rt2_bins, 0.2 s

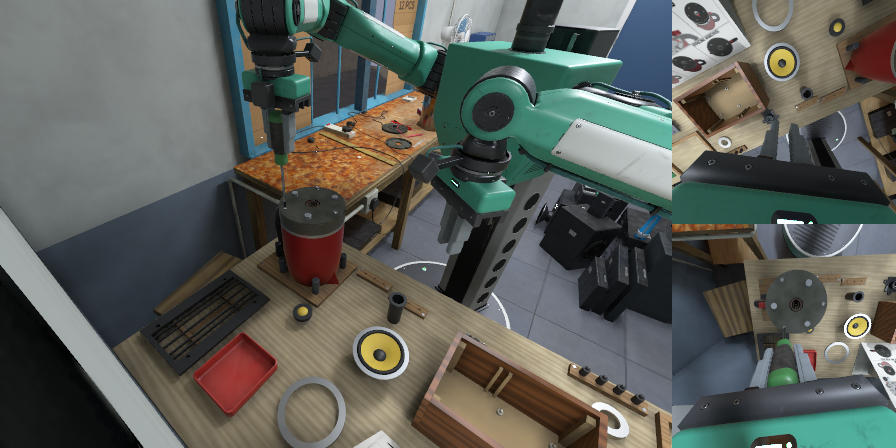R 667 -14 369, 0 0 -100, -54 84 0, 29. L 502 284 297, 0 0 -100, -22 -98 0, 15. Base. Camera 837 516 602, -39 -69 -61, -88 46 4

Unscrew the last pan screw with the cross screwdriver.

0 128 129 128 128 127 49 255 128 128 128 128 128 128 219 128 128 128
